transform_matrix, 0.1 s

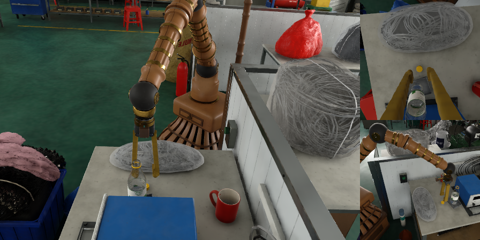R 921 442 849, -1 1 -100, -75 66 1, 52. Camera 1471 1098 1587, -64 -58 -51, -69 72 5
matrix: -0.665 -0.747 -0.008 0.921 -0.747 0.665 0.007 0.442 0.000 0.010 -1.000 0.849; gripper: 0.052

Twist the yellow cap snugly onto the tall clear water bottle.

matrix: -0.665 -0.747 0.000 0.921 -0.747 0.665 0.004 0.441 -0.004 0.003 -1.000 0.840
